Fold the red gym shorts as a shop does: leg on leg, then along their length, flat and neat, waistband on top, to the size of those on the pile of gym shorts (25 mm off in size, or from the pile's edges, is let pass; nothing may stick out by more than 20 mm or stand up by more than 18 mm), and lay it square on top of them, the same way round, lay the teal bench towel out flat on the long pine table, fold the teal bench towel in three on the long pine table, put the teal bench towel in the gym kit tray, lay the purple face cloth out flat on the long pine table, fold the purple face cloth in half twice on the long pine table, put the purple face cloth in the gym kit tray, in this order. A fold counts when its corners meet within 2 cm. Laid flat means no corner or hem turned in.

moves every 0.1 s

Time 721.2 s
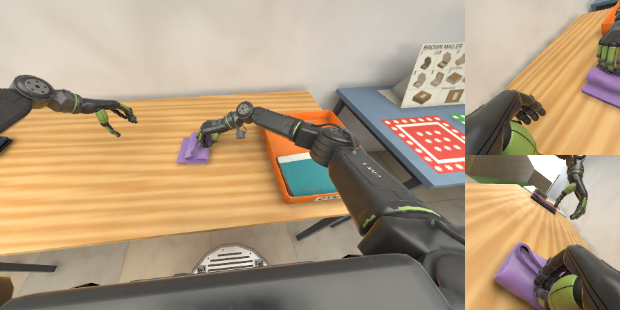C552 R467625357466594491406466500001t515541623i521557625m504558625r488557622l473559609e562577314 L398599359524597494457505410062t515491625i521415626m504415625r487414622l473416610e372553266 E495552

R497503499t500505498i500498499m500498499r500496500l500496500
R499503499t500502499m500498499
R500503499t500499500i500500501
R500502499t499497501m500499500
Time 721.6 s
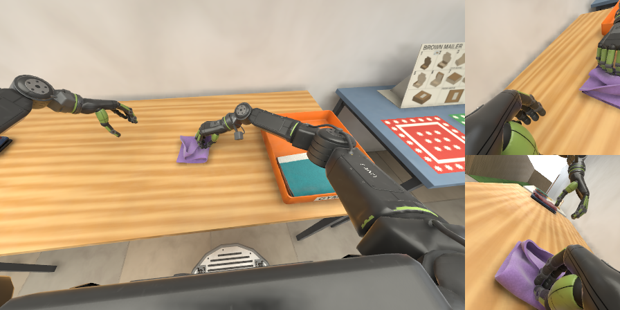C552 R466626357466594491406466500000t516543622i521556624m504557625r488554622l473556609e561578314 L398599359524597494457505410062t515491625i521415626m504415625r487414622l473416610e372553266 E495552

Rt499496501i500501500
Ri500501500m500501501
hold
Rt499496502
hold
R501501499i500501500
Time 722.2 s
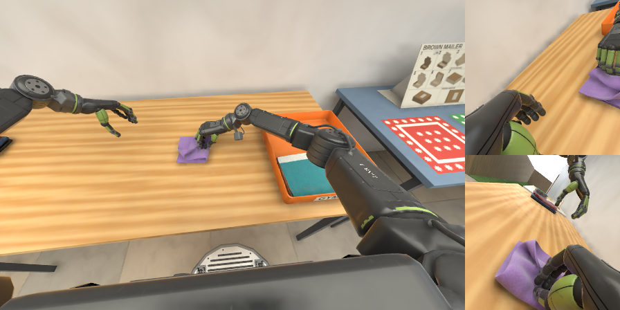C552 R466626357466594492406466500000t516542623i521557625m504557625r488553622l473555609e561578314 L398599359524597494457505410062t515491625i521415626m504415625r487414622l473416610e372553266 E495552

Rr500499500l500499500
R500501499500500498500t499496501r500500499l499500500
R499500499500500495500t499494501m500501500r500503500l500503500
R498500499500500493500t499490501i500503500m500504500r500508500l499508500
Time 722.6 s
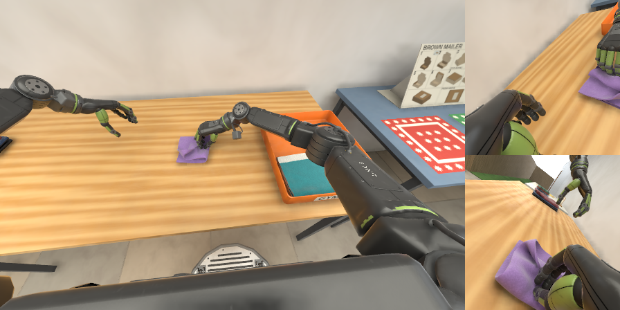C552 R465626357470595492405470500001t516541623i521558625m504557625r488554621l472557609e560576315 L398599359524597494457505410062t515491625i521415626m504415625r487414622l473416610e372553266 E495552

R497500500500500494500t499490501i500504500m500505500r500509500l500506500
R498500500500500496500t499487502i500506501m500508501r500510500l500507500
R499500499500500497500t499487502m500507501r500509500l501506500
R499500499500500497500t499484502i500505501m500509501r500508500l501507500
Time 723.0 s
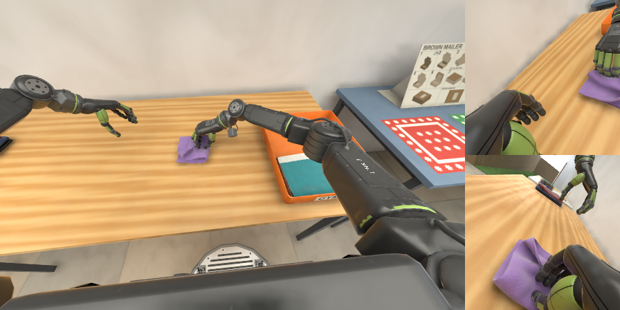C552 R464626357476597491403475500015t516534623i521564626m504565625r488566621l472565609e557574316 L398599359524597494457505410062t515491625i521415626m504415625r487414622l473416610e372553266 E495552

R499501499500500497500t499484501i500503500r500503500
R499501499500500497500t499482501i500505500m500507500r500502500l500504500
R499501499500500497500t499484501m500505500l500503500
R499501499500500497500t499483501i500505500m500506500r500503500l500504500
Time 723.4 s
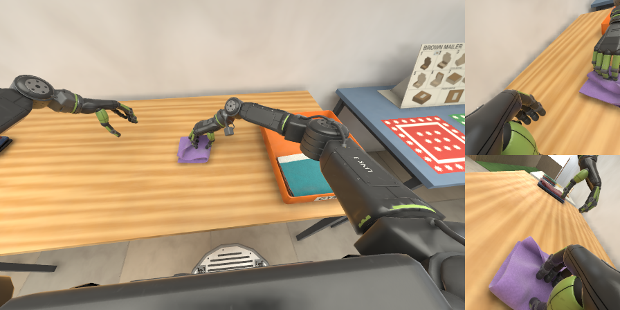C552 R463626357480597491402479500031t515524623i521568626m504572625r488569621l473571609e554572316 L398599359524597494457505410062t515491625i521415626m504415625r487414622l473416610e372553266 E495552

R499502499500500497500t499485501m500501500
R500502500500500497500t499485501i500504500r500504500l500504500
R500502500m500499500
R500502499500500498500t499487500i500504500m500502500r500504500l500504500e494495501
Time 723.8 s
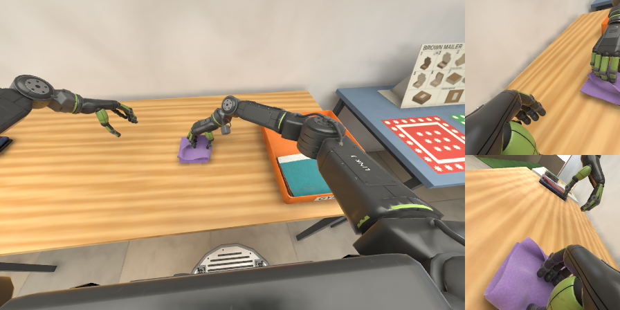C552 R462626357483598491401483500041t515516624i521572625m504573625r488573621l473575609e552570317 L398599359524597494457505410062t515491625i521415626m504415625r487414622l473416610e372553266 E495552

R500502499500500498500
R500502499500500498500t499488500i500504500m500504500r500504500l500504500
R499502499t499491500
R499502499500500499500t499490500i500504500m500504500r500505500l500504500
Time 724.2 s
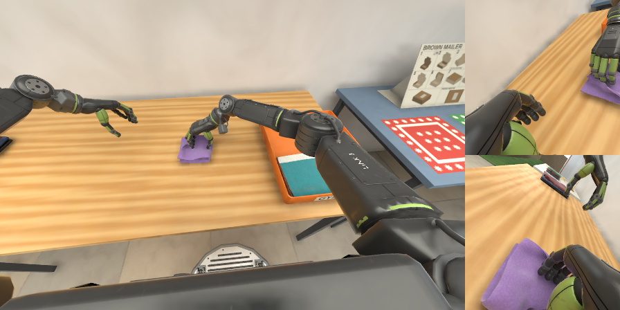C552 R460626357486599491401486500051t515510624i521576625m504576625r488577621l473579609e550568317 L398599359524597494457505410062t515491625i521415626m504415625r487414622l473416610e372553266 E495552

R500502499500500499500t499492500l500503500
R500502499500500499500t500492499i500504500m500504500r500504500l500504500
R500502499500500499500t500493500i500503500m500503500l500503500
R500502499t500492499i500504500m500505500r500504500l500504500
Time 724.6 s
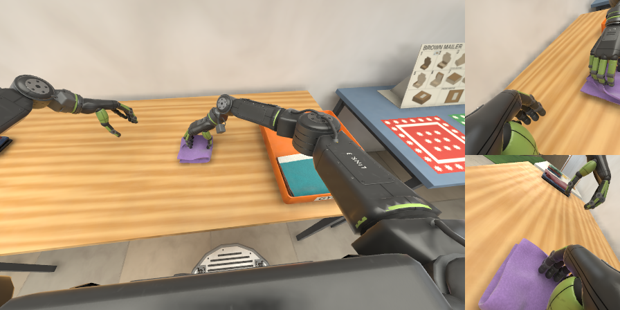C552 R460626357488599491401488500058t515507624i521580625m504580625r488581621l473583609e548568317 L398599359524597494457505410062t515491625i521415626m504415625r487414622l473416610e372553266 E495552

R499502499500500499500t500493500i500503500
R499502499t500492500i500504500m500505500r500505500l500504500
R499502499t500494500
R500502499t500493500i500505500m500505500r500504500l500503500
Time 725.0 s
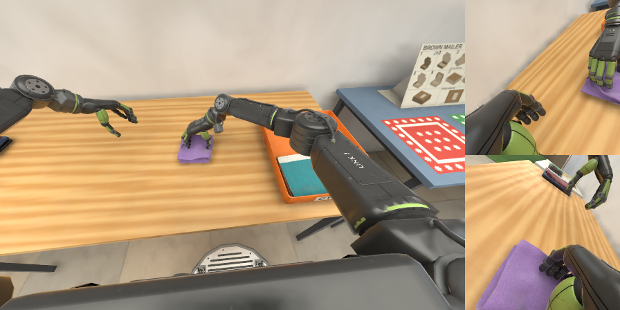C552 R458626357489599491401489500067t515503624i521584625m504585625r488586621l472588609e546567317 L398599359524597494457505410062t515491625i521415626m504415625r487414622l473416610e372553266 E495552

R500502499500500499500t500495500l500502500
R500502499t500493499i500505500m500504500r500504500l500503499
R500502499t500494499i500503500
R500502499t500493499i500504500m500505500r500504500l500504498
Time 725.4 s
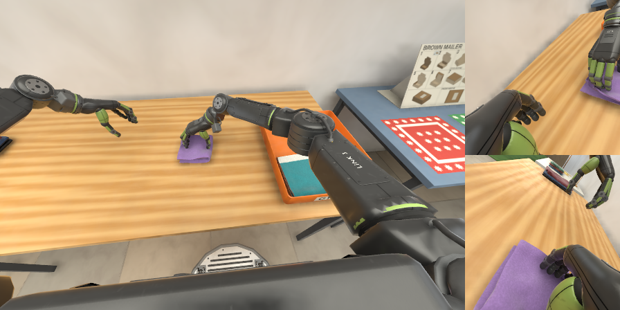C552 R457626357490599491400490500074t515500624i521589626m504589625r487589621l473589609e544567317 L398599359524597494457505410062t515491625i521415626m504415625r487414622l473416610e372553266 E495552

R499501499500500500500m500505501
R499501499t500493500i500504500m500507500r500504500l500506498
R499501499501500499500m500506500
R500501499t500494500i500504500m500507500r500505500l499507497
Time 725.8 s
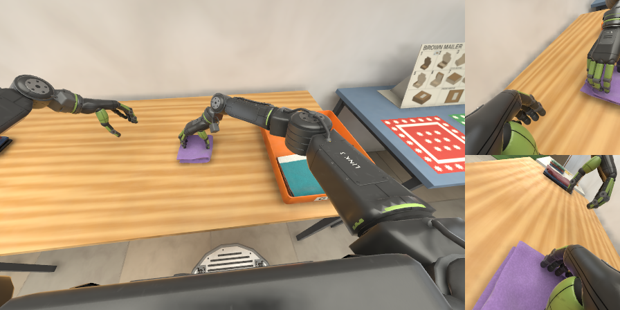C552 R456626357492599492400492500083t515496624i521593626m504596625r487594621l473594607e543567317 L398599359524597494457505410062t515491625i521415626m504415625r487414622l473416610e372553266 E495552

R500501499500500501500
R500501499500500502500t499493499i500504500m501506500r500504500l499504498
R500500499500500503500i500503500
R500500499500500503500t499493498i500504500m500504499r500504500l499506497
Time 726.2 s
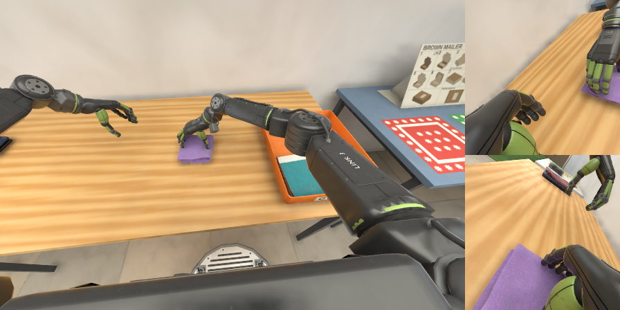C552 R455625357489599491401489500094t515491624i521598626m505602625r487598621l473595607e543567317 L398599359524597494457505410062t515491625i521415626m504415625r487414622l473416610e372553266 E495552

R501500499500500503500m500499500
R501500499500500504500t500494498i500504500m499500500r500504500l500506497
R500499499
R500499499500500503500t500497499
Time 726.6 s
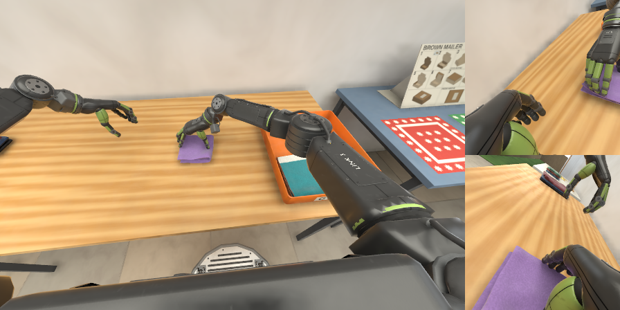C552 R454625357486599491401486500096t515487623i521602625m504602625r487602621l473599605e543568317 L398599359524597494457505410062t515491625i521415626m504415625r487414622l473416610e372553266 E495552

R501500499t500499499
Rt500501500l499502499
Rt500502500
Rt500503501
Rt500504501
R501499499t500505501
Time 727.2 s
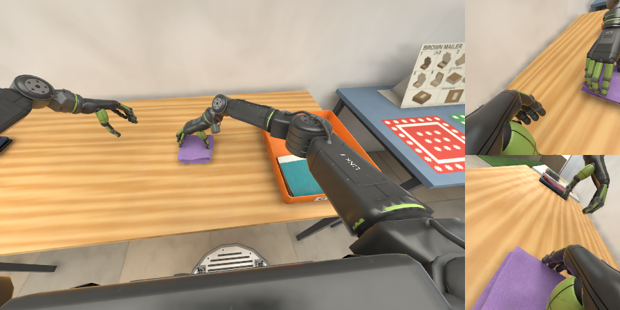C552 R454625357485598491401484500096t515487622i521602625m504602625r487602621l472600605e544569317 L398599359524597494457505410062t515491625i521415626m504415625r487414622l473416610e372553266 E495552

R501497499t500507502
R501495499t500507502
R501493499
R501490499
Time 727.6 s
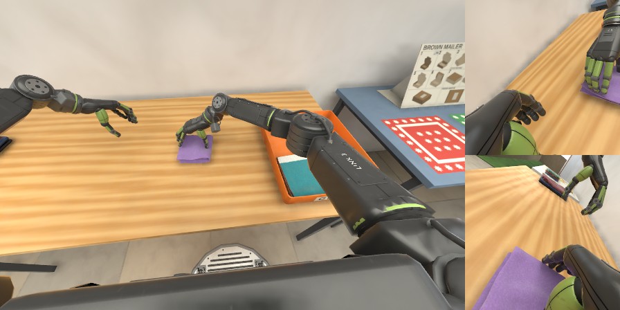C552 R454624357484598491401484500094t515493624i521602625m504602625r487602621l472600605e544568317 L398599359524597494457505410062t515491625i521415626m504415625r487414622l473416610e372553266 E495552

R502485499
R503480499t499500500
R504478499t500499500i500498500m500498500r500499500l499500500
R506480499l499500500
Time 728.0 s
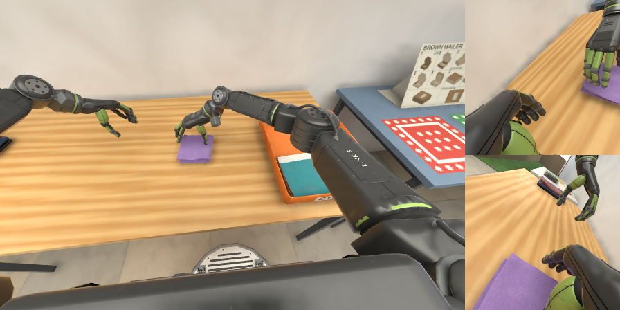C552 R455617357484598491401484500092t515494624i521601626m504602625r487602621l472600605e546565317 L398599359524597494457505410062t515491625i521415626m504415625r487414622l473416610e372553266 E495552

R508483499t500504500i500496500m500495500r500494500l500497502e507487502
R511486499500500499500i500496500m500495500e507490502
R515487499t500505500i500496500m500495500r500494500l501496502e512491501
R519490499t500504500i500496500m500495500r500494500l500498501
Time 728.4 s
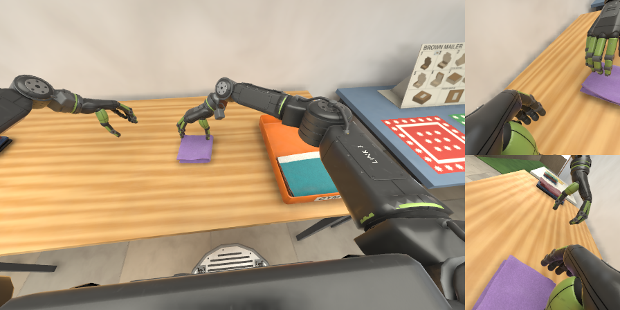C552 R460611357485599491401485500083t515499625i521596626m504596625r487596621l472597606e551560318 L398599359524597494457505410062t515491625i521415626m504415625r487414622l473416610e372553266 E495552

R521491499t500504500i500490500m500495500r500494500l500493503
R523492499t500504500i500496500m500495500r500494500l500497501
R524493499t500504500i500499500m500498500l500493502
R524495499500500499500t500507500i500501500m500498500r500496500l500497501
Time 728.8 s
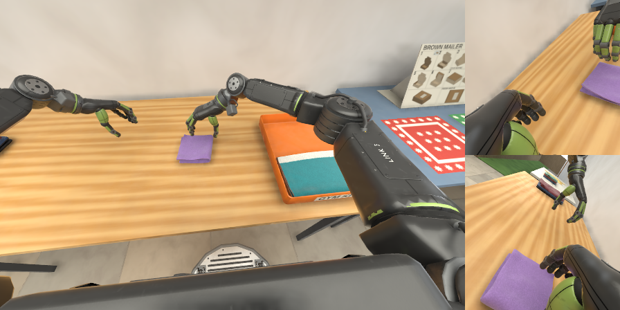C552 R469608357485599492401485500073t515503625i521590626m504591625r487589621l473589609e560559318 L398599359524597494457505410062t515491625i521415626m504415625r487414622l473416610e372553266 E495552

R523496499t500504500i500496500m500495500r500495500l500497500
R521497499t500504500i500490500m500489500r500495500l500500499
R516498499t500504500m500495500r500495500l500500499
R508499499i500497500m500495500r500496500l499502499
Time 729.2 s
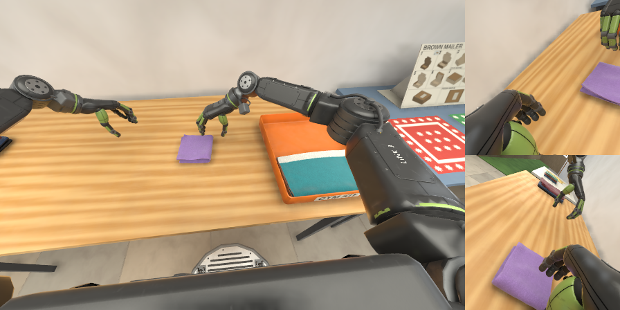C552 R477607357486599492401486501060t515508625i521583626m504583625r487584621l474583611e567558317 L398599359524597494457505410062t515491625i521415626m504415625r487414622l473416610e372553266 E495552

Rt500504500i500498500m500498500l499503498
Rt500502500m500499500l499500498
Rt500509499i500493499m500497499
R499499500500501500500t500504500i500498500m500498500l499500498
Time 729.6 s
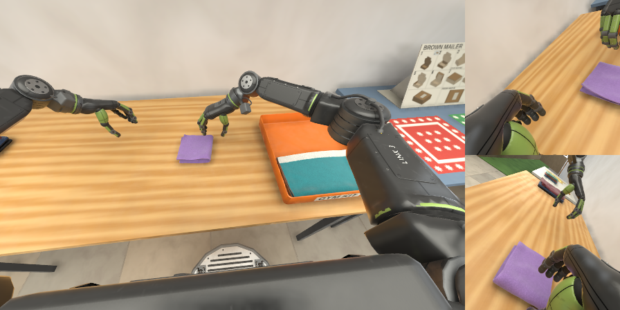C552 R477607357486599492401486500053t515513624i521580626m504581625r487581621l473582610e567558317 L398599359524597494457505410062t515491625i521415626m504415625r487414622l473416610e372553266 E495552

R494499501500504499500t500511499i500495499m500496500
R490500502500507499500t500497500i500503500m500500501e492492502
R487500503500509499500i500502500m500501500e489492503
R487500504500510499500
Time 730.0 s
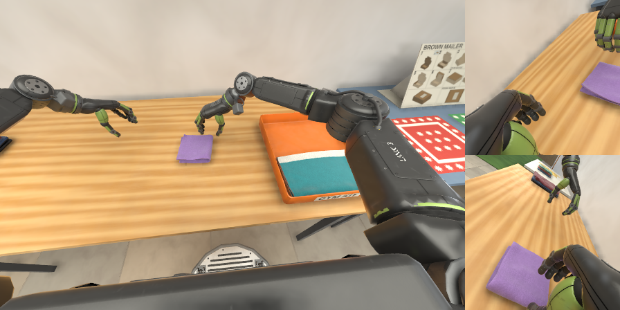C552 R473607359487599492401488509048t515516624i521579625m504579625r487581621l472583609e565556318 L398599359524597494457505410062t515491625i521415626m504415625r487414622l473416610e372553266 E495552

R486501504500511499500
R486502504500511499500r500499500l500499500
R485502504501512498500
R485503504501513498500
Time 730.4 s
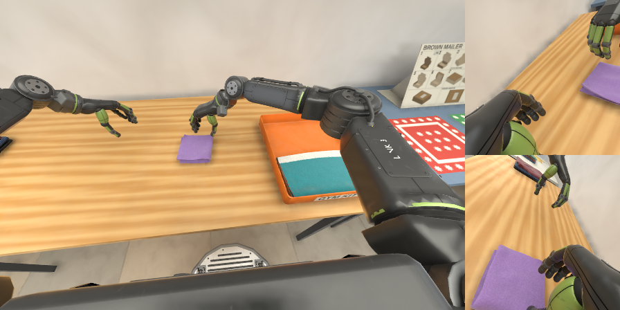C552 R467609361488599494404490526052t515514624i521580625m504580625r487581621l472582609e560553318 L398600359524597494457505410062t515491625i521415626m504415625r487414622l473416610e372553266 E495552

R484503504500513499500
R484504503500513499500t500501500m500499500
R485504503501514498500
R485505503501513498500e477485499
